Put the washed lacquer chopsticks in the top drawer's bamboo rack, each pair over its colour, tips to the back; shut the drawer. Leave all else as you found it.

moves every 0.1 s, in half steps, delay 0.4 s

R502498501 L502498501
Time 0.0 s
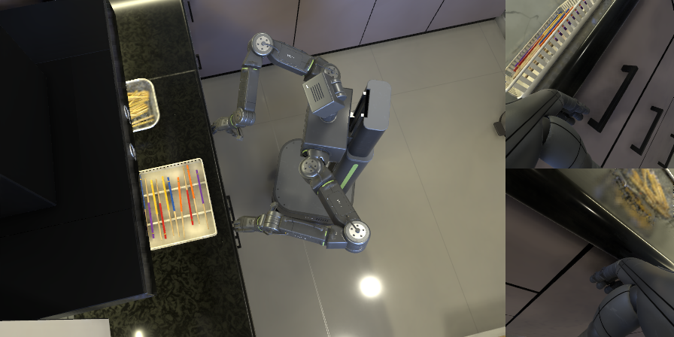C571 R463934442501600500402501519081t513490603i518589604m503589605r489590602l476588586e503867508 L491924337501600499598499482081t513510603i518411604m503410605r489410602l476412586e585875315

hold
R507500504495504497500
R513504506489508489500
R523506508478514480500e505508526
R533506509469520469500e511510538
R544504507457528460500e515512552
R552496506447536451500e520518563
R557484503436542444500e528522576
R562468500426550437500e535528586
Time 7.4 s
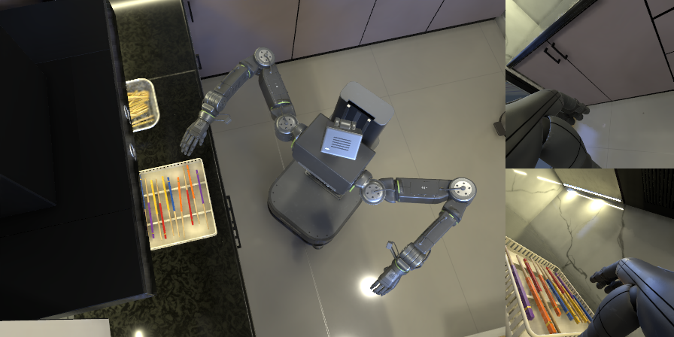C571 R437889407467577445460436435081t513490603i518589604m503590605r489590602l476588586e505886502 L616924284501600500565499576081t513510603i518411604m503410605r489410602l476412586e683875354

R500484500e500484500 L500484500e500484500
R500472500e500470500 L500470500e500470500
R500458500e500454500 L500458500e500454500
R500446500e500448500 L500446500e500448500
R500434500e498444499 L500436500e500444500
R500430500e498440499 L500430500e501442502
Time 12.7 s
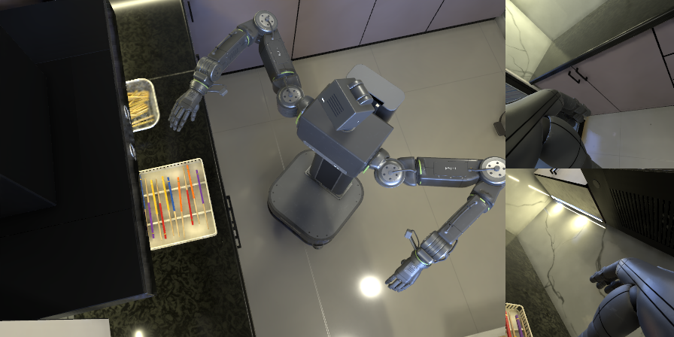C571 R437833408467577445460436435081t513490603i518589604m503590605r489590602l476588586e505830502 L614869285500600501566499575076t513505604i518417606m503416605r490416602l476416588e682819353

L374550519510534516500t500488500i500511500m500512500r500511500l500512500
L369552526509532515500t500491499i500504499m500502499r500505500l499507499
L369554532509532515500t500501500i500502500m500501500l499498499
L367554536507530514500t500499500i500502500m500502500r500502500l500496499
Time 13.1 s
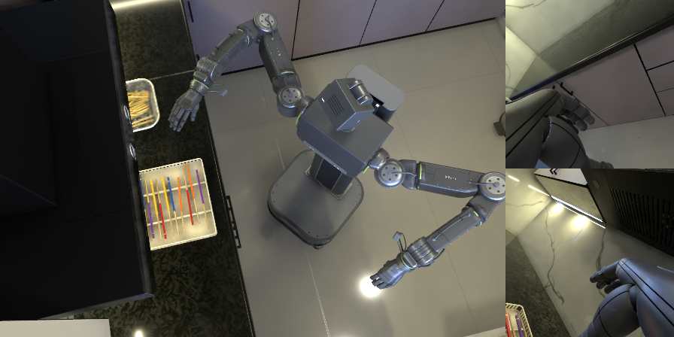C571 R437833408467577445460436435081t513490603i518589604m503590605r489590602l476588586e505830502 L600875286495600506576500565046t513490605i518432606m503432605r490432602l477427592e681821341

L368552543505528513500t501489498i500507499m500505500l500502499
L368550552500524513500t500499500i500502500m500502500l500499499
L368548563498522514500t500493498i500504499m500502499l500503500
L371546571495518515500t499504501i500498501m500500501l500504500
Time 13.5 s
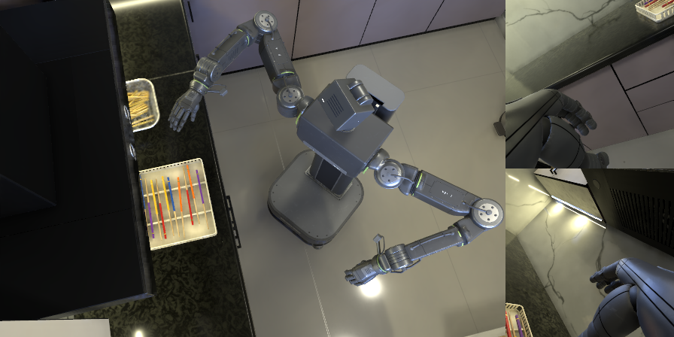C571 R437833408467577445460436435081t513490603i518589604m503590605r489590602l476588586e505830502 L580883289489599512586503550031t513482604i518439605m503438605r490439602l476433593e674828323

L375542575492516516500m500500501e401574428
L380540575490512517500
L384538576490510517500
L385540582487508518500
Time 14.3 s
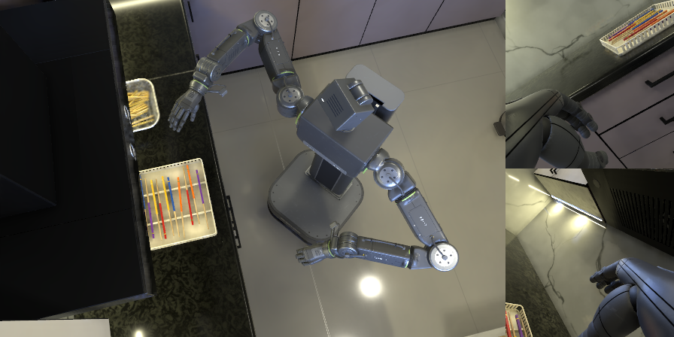C571 R437833407467577446460436435081t513490603i518589604m503590605r489590602l476588586e505830502 L540898309478597512593517531025t512479604i518442606m503442606r490441602l477439592e646851296

L400538599481500522500e382610542
L401538604481500522500e383606559
L400538608481498522500e383602572
L400536604481498522500
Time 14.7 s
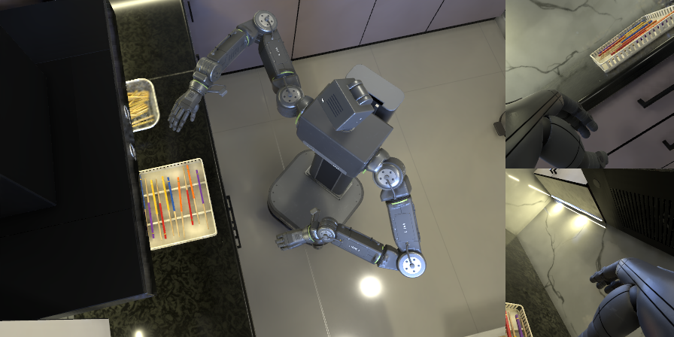C571 R437833407467577446459436435081t513490603i518589604m503590605r489590602l476588586e505830502 L524904321470595506592528527025t512479604i518442606m503442606r490441602l477439592e627869293

L406534594484498521500
L418530579485498519500
L433526564488498517500
L451522544491498511500e453528549
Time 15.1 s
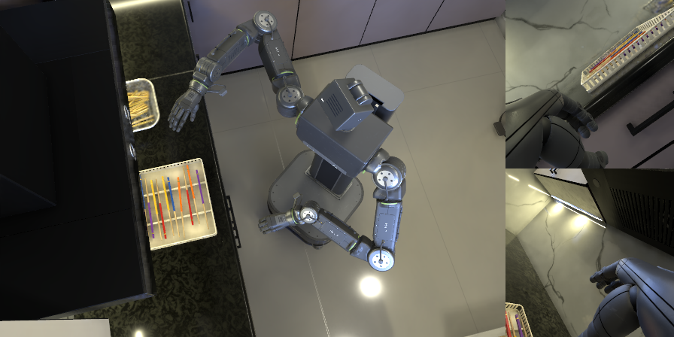C571 R437833408467577446459436435081t513490603i518589604m503590605r489590602l476588586e505830502 L505911339458591496588542523025t512479604i518442606m503442606r490441602l477439592e609885301

L466518526494498508500e468516532
L481512513
hold
hold
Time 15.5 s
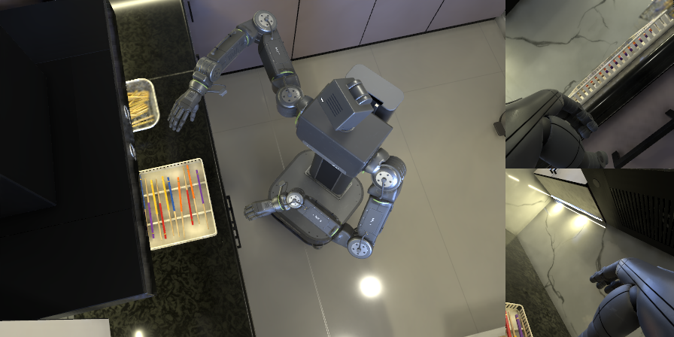C571 R436833408467577446459436435081t513490603i518589604m503590605r489590602l476588586e505830502 L492916351450586489583552520025t512479604i518442606m503442606r490441602l477439592e595896313

hold
hold
hold
hold
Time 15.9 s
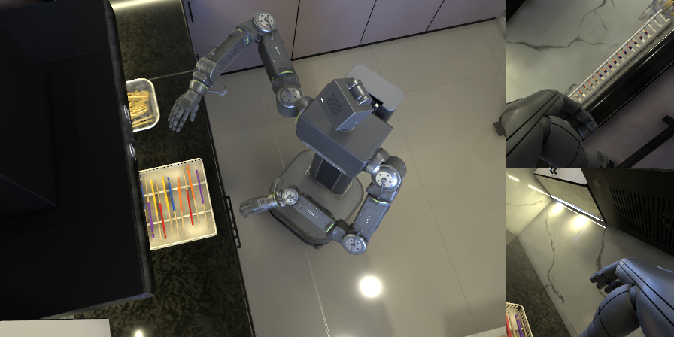C571 R436833408467577445459436435081t513490603i518589604m503590605r489590602l476588586e505830502 L488918353448584487582554519025t512479604i518442606m503442606r490441602l477439592e591898317

L505498498
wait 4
L495520496
L485544493500502500500
L471564491
L460574491
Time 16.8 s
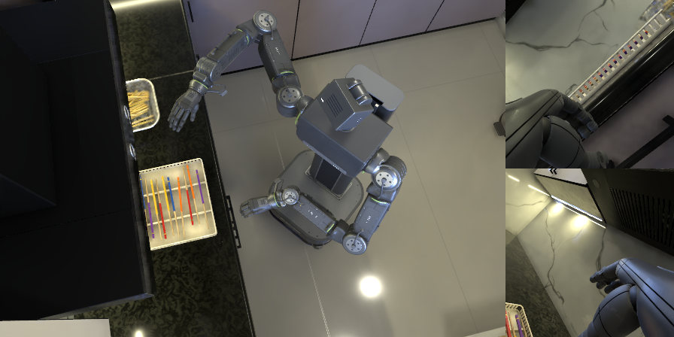C571 R437833408467577445459436435081t513490603i518589604m503590605r489590602l476588586e505830502 L488918353448584487582554519025t512479604i518442606m503442606r490441602l477439592e591898317

L454580490e470510532
L450582488e466510535
L455574488e465508532
L463562490e468508531
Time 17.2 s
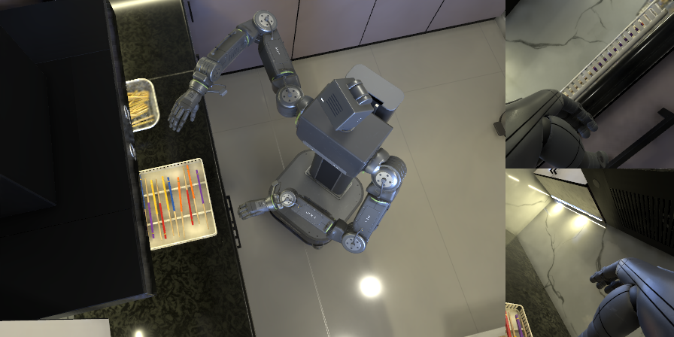C571 R437833408467577445459436435081t513490603i518589604m503590605r489590602l476588586e505830502 L485925352448584487582554519025t512479604i518442606m503442606r490441602l477439592e591899319

L473546492e475506526
L483534494e482504520
L490520498
hold
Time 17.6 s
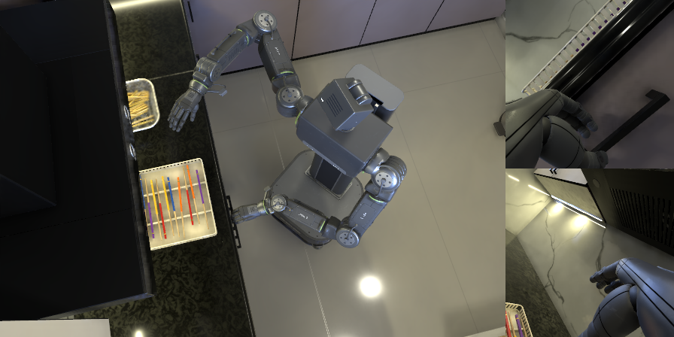C571 R436833408467577446459436435081t513490603i518589604m503590605r489590602l476588586e505830502 L477937350448584487582554519025t512479604i518442606m503442606r490441602l477439592e586901324

hold
hold
hold
Lt500495500i500507500m500506500r500505500l500505500
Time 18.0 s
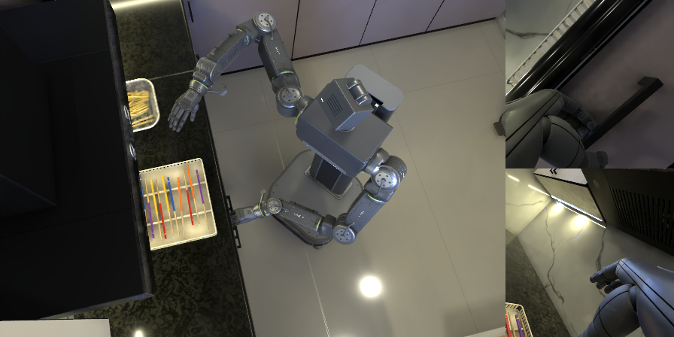C571 R437833408467577445459436435081t513490603i518589604m503590605r489590602l476588586e505830502 L474943349448584487582554519025t512479604i518442606m503442606r490441602l477439592e583902327

L502498501499498502500
Lt500495500i500507499m500506499r500505500l500505500
Lt500496500i500507499m500506499r500505500l500505500
Lt500496500i500506500m500506500r500505500l500505500
L503498499500500500500t500496500m500505500r500505500l500505500
Lt500495500i500499500m500505500r500506500l501505500
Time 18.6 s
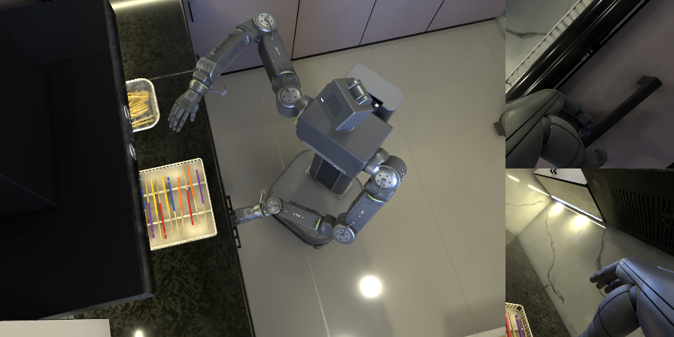C571 R437833408467577445459436435081t513490603i518589604m503590605r489590602l476588586e505830502 L474943349448584487582554519020t512477605i518445606m503445606r490444602l477442592e583902328

Lt500495500i500499499m500501499r500501500l501500500
L510500502t500495500
L517500506t501496498i500504499m500503498r500503499l500501500
L529498509t502487494i499510497m500507497r501505498
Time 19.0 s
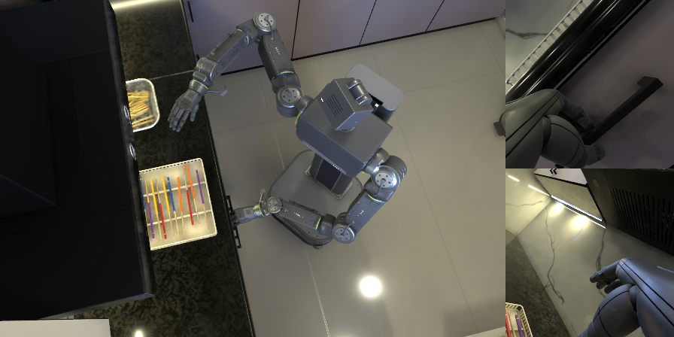C571 R436833408467577445459436435081t513490603i518589604m503590605r489590602l476588586e505830502 L474943349447584487582554519007t512471605i518452606m503452606r489450603l476448592e583902328

L541498512t503480490i499516494m501512495r501508497l500503499
L559498516t502479490i499519492m501514494r501510496l501504499
L572498520
L590498524t502481491e567512489
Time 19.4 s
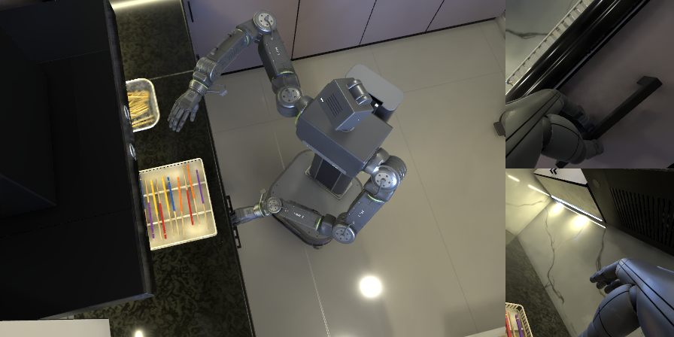C571 R436833408467577445459436435081t513490603i518589604m503590605r489590602l476588586e505830502 L474943349447584487582554519004t513467605i518450606m503451606r489449603l477448592e583902328

L602498527t502480490e577510487
L613498532i492516493e586508489
R504498500 L617498532e594508492
L621498534t503477489m501507496r501505498e598504497
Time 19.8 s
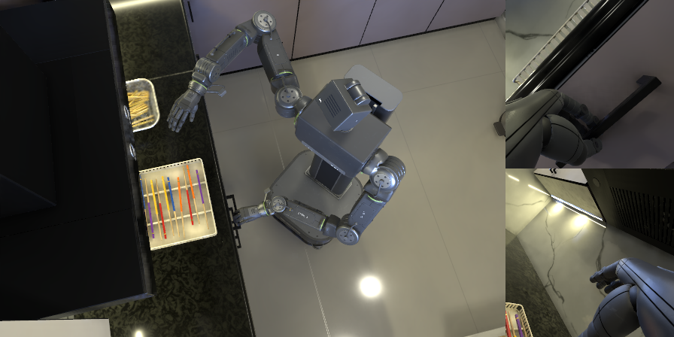C571 R436833407467577445459436435081t513490603i518589604m503590605r489590602l476588586e505830503 L480943350447584486582554519000t513465603i524452605m503453606r489450603l477449592e589904327

L627498534e603500497
L635498538e608494499
L640496540i493514493e611488503
L640498540e608482504
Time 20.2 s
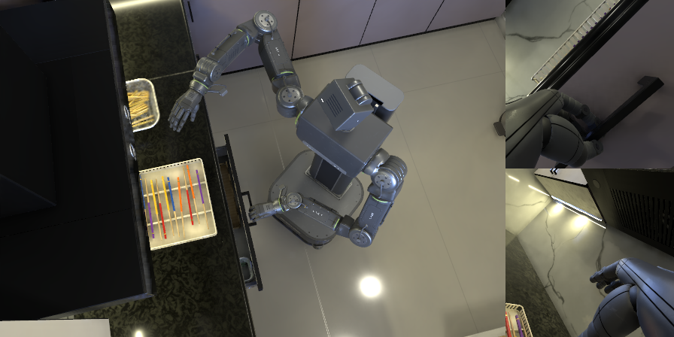C571 R437833407467577445460436435081t513490603i518589604m503590605r489590602l476588586e505830502 L496943354447584486582555519000t513467604i524456604m503456605r489453602l477452591e602905325

L635498538
L629500535t505477489i501511496l503501500
L624500533i503509496
L616502531
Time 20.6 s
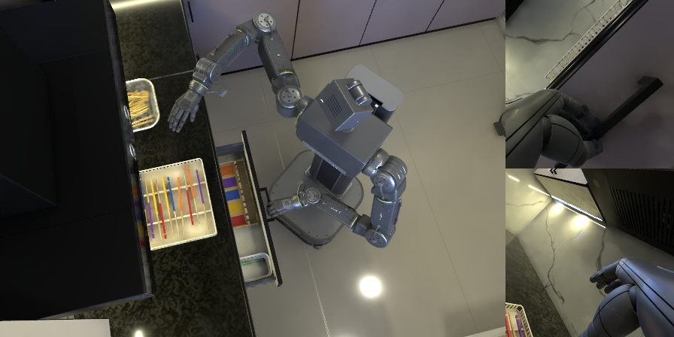C571 R436833407467577445459436435081t513490603i518589604m503590605r489590602l476588586e505830502 L516943359447584486582554519000t512467604i521455605m503455606r489453602l477451591e618905325

L605502530i501512495
L590502528e555472501
L575500523i499513494l501501499
L557500520
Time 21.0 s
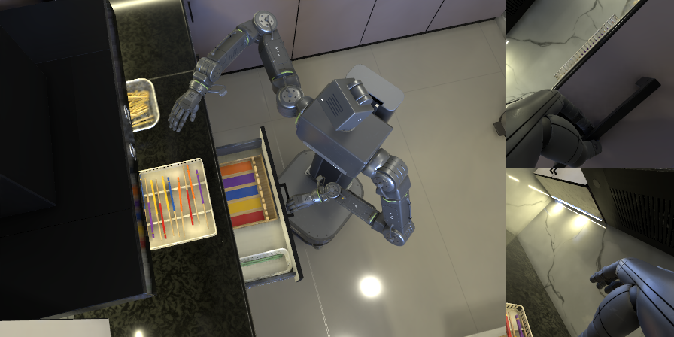C571 R437833407467577445459436435081t513490603i518589604m503590605r489590602l476588586e505830502 L534943363447584486582555519000t511466604i515455605m503455605r489453602l476451592e634901326

L540500518
Lt506478489i496513494l502500500
L512498512
L505498509
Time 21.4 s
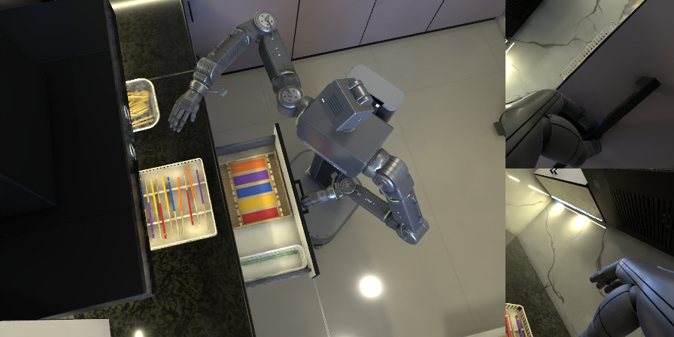C571 R437833407467577445460436435081t513490603i518589604m503590605r489590602l476588586e505830502 L550943367447584485582555519000t512466603i519455605m503456605r490453602l477450592e644896326

Li494512493m501503498r500502499
hold
L502494505i496511494m500502499
L502500501t506479490i499508496m500503498
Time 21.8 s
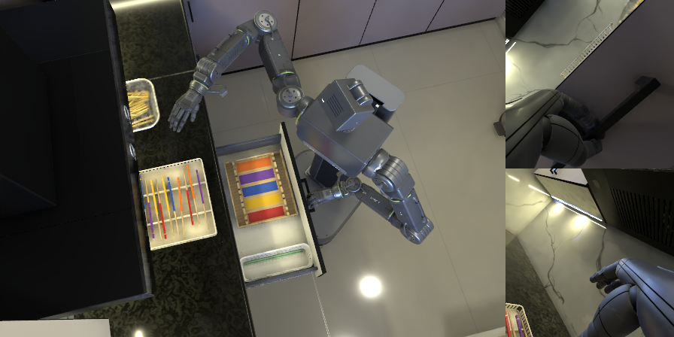C571 R437833407467577446460436435081t513490603i518589604m503590605r489590602l476588586e505830502 L556944368447584486582554519000t513465603i523458604m503459604r490455602l477449591e646895326

Lt507479490i500506497
Li501506498
Li499509496l500502500
Lt506481491
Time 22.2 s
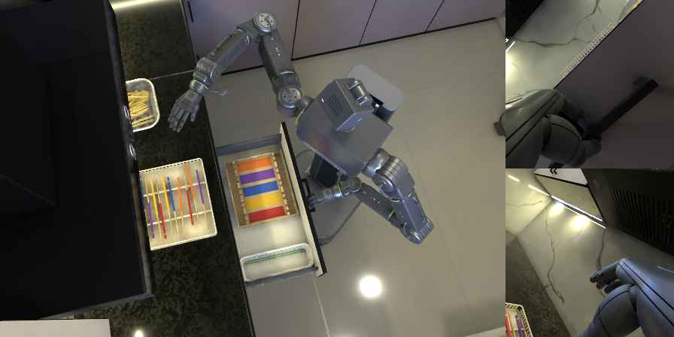C571 R437833408467577445459436435081t513490603i518589604m503590605r489590602l476588586e505830502 L556944369447584487582554519000t511465603i516458603m504459603r490455601l478449591e646895326

L500500500l499503499
Li501509497
hold
Li501509496
R501500498t500502501i500498501m500497500r500497500l500498501 Lt504485494i500508497m500503499r500501500l500502500
R495506496503502499500t500508501i500492501m500492500r500492500l500494503 Lt501495498i500502499m500501500r500501500l500501500
R488516492506504496500t500511501i500488501m500488500r500488500l500492504 Lt500501500i499499500m500499500r500499500l500499500
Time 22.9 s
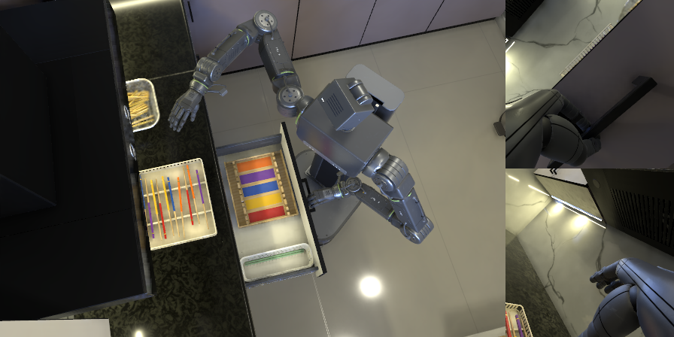C571 R437833408467577445460436435081t513490603i518589604m503590605r489590602l476588586e505830502 L556945369447584487582554519000t512464603i515456604m504459603r490455601l477449591e646895326

R476532485510506492500t500512500i500488500m500488500r500488500 Lt500501500i499499500m500498500r500498500
R465548475517510488500t500512500i500489500m500488500r500488500l501494503 L503498499t500501500i499498500m500498500r500497500l500498500
R454572461522514481500t500512500i500489500m500488500r500488500l501491502 L504490502t500502500i500497500m500497500r500497500l500497500
R447592447527520479500t500514500i500488500m500488500r500488500l500487502e420442450 L506484501t500506500i500494500m500493500r500494500l499494500
R450606431529524476500t500512500i500488500m500488500r500488500l500487500 L508478502t501515501i501488501m500488501r500489501l500490500
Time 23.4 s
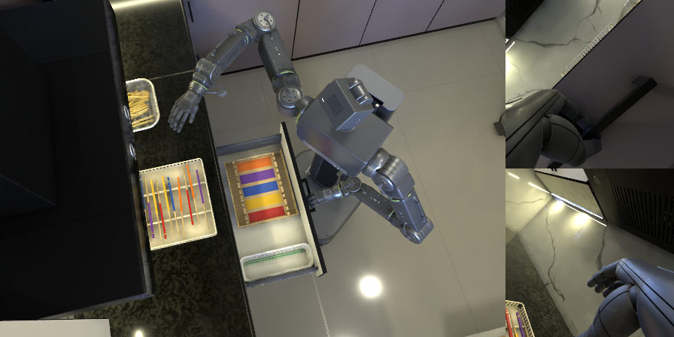C571 R436834407467578447458438434067t513499605i518578606m503580605r490580602l476581589e504829502 L556945369447584487582554519000t512465603i516455604m504458604r490455601l477448591e646895326

R458612419529528476500t500504500i500498500m500496500r500495500 L514476498t501521500i501485501m500483501r500485501l500487500
R468610411527532475500t500508498i500495499m500497499r500495500l500493500 L529466494498502499500t501516500l500492500
R477608406526536477500t499500500i500497500m500498500l500498500 L550456488498506499500t500506500i501494500l500497500
R483600402523538478500t500503500i500496500m500496500l500497500 L576452469496512498500
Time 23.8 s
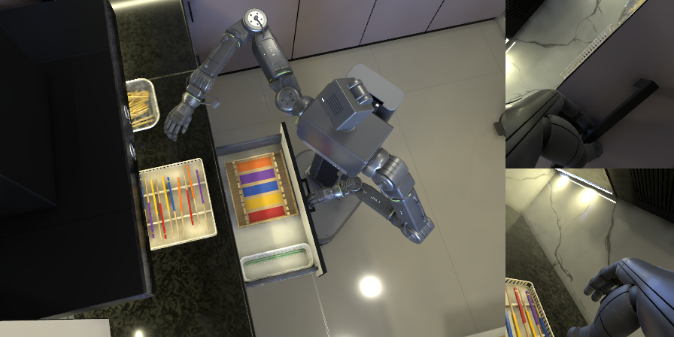C571 R429846402472587459447451431037t513514605i518564606m503564605r490565602l477568592e496820497 L556943369447584487582554519006t512470603i516451604m504452604r490450601l477443591e647894326

R489592400523540480500t501508499i500496499m500498500 L599456448497518497500t500498501i501499500r500499500
R494582403520542481500t503523493i500488497m500494498 L613462426494524495500
R500576408518542480500t500501500i500498500m500499500 L621464415493528492500
R508572416517544477500t499492502i500504501e443586366 L623460414492532490500
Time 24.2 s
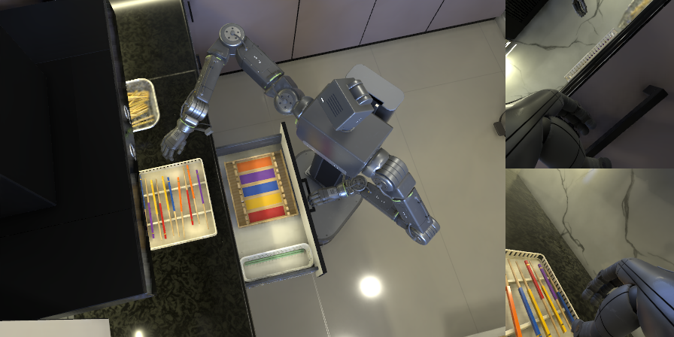C571 R424864389480595477431470435026t512520604i518558605m503559605r490558602l477561592e477826485 L561938368448584487582554517037t513487604i517437605m504437605r490437602l477434591e650891324

R514570423515542476500e455550374 L622454417493534486500
R516568431515540476500e462506386 L617448422492534483500m499499501
R516566437512536479500e468476397 L611442421493536481500
R514564449510532483500e476470414 L606438419495536482500
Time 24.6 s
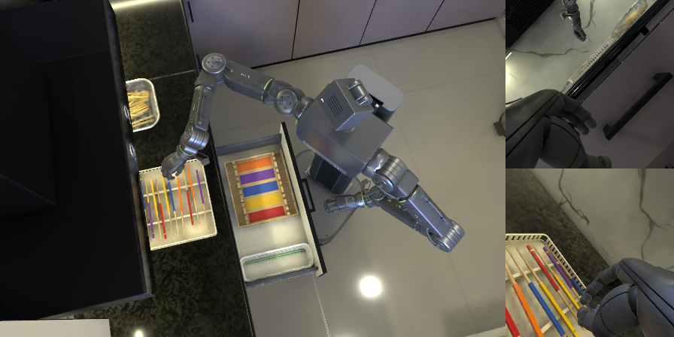C571 R423878374489599491415486449010t514531602i518552604m503556604r490558602l477559592e461843466 L578931357449585491585552505036t513485605i518437605m504437605r490436602l477434592e661869315

R511562461506526487500e485480432 L602436412498534481500e474324508
R506554477504518491500e491490452 L593438404499534482500e442344487
R506544487e495496472 L582442394503532484500e413370464
R503528495 L571450388506530487500e381402439
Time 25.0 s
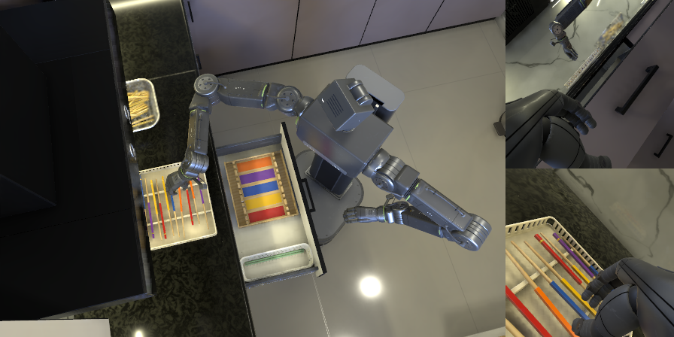C571 R426889363502600500405501468022t512522604i518557605m503557605r490558602l477559592e454848448 L596923344455589497588545487036t513485605i518437605m503436606r490436602l477434592e668838312

L563458386509528491500e356434421
L556466398508524493500e353466417
L547474412507520494500e370492427
L537482433506514496500e400506445
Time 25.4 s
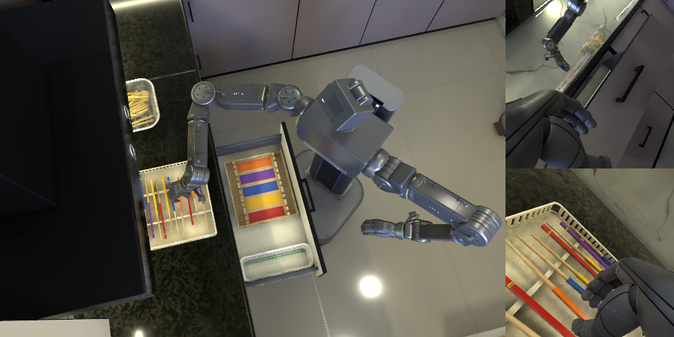C571 R427897359507600502403507478022t512522604i518557605m503557605r490558602l477559592e452846439 L611913328463593503589537471036t513485605i518437605m503436606r490436602l477434592e661812311

L527488451503510497500e427512462
L516492470e455510477
hold
hold
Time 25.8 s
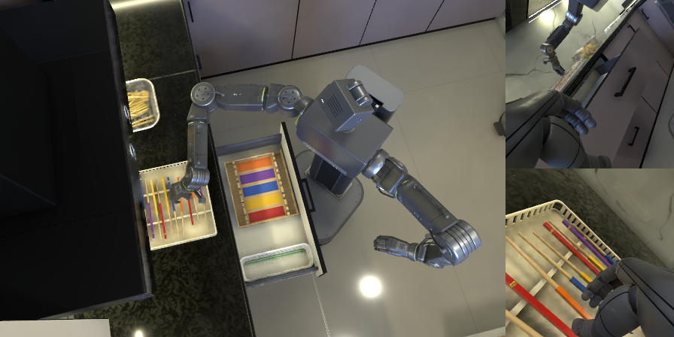C571 R427899358507600502403507478022t512522604i518557605m503557605r490558602l477559592e452846438 L620908313468594512586534462036t513485605i518437605m503436606r490436602l477434592e640803300

L502498501500500500500
hold
hold
hold
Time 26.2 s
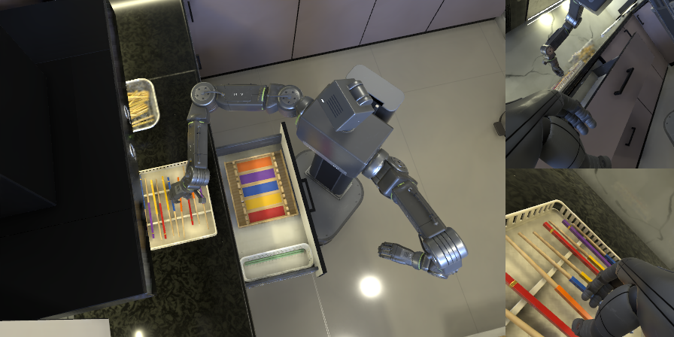C571 R427899358507600502403507478022t512522604i518557605m503557605r490558602l477559592e452845439 L622907307469594514585534459036t513485605i518437605m503436606r490436602l477434592e631805295

hold
R501498503 L501500503
R503498503
hold
hold
R501498503
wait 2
Rt506505500i500495500m500491499r500491500l499490500
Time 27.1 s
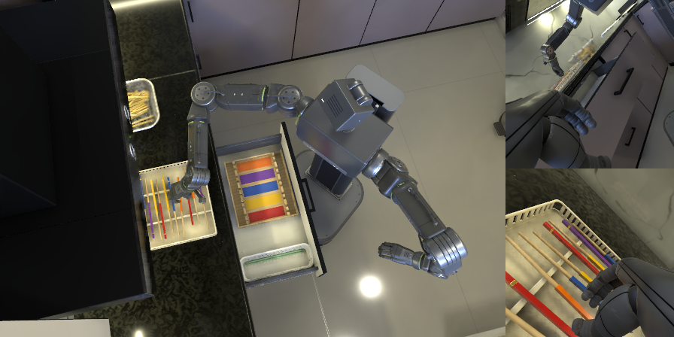C571 R427898358507600502403507478022t512522604i518557605m503557605r490558602l477559592e452845439 L623907307469594514585534459036t513485605i518437605m503436606r490436602l477434592e631805295

Rm500486493r500486495l501487498
Rm501487493r501486495l503488497
Rm501487492r501487493l505489496
Rm501489491r502488492l504490495
Rm500489490r502489492l504490494
Rm500490490r502490491l504490493
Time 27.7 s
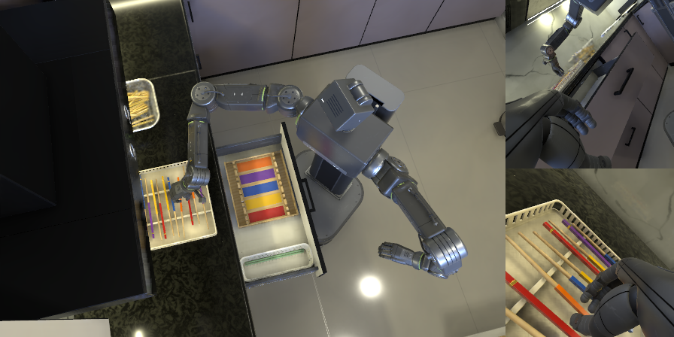C571 R427898359507600502403507478011t518526604i518553605m503546601r489547600l477549591e452845439 L623907307469594514585534459036t513485605i518437605m503436606r490436602l477434592e631805295

Rm500492489r502491490l504491493
Rr501491490l504492492
Rm500498493r501494491l503494493
Rm500499494r500496492l503496494
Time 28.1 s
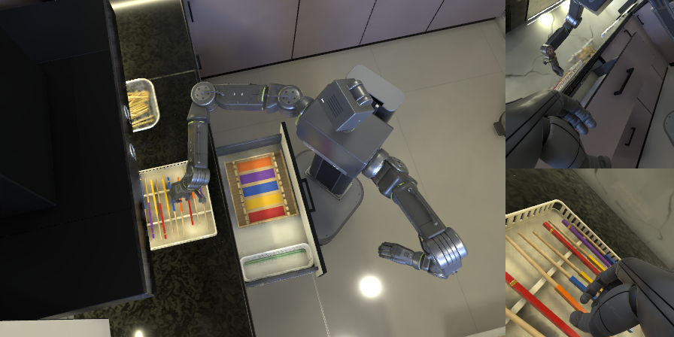C571 R427898359507600502403507478002t518527604i518552605m504532589r492532590l482535584e452845439 L623907307469594514585534459036t513485605i518437605m503436606r490436602l477434592e631805295

Rm500500495r500499494l502498495
Rm500500495r500500495l502499496
Rm500501495r500500496l502500496
R503500503500502500500r499501496l502500496
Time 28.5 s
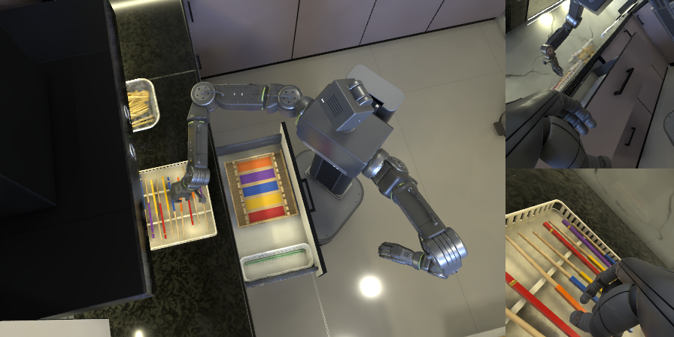C571 R427898359507600502403507478000t518527604i518552605m504525578r493522578l484525575e452845439 L623907307469594514585534459036t513485605i518437605m503436606r490436602l477434592e631805295

R514506508500506500500m500501496r499501496l502500496
R526516514501508498500m500502496r499501496l502500496e499492502
R526526514501508498500m500502496r500501496l502500496e498488499
R517532510m500502496r500501496l502500496e498486495
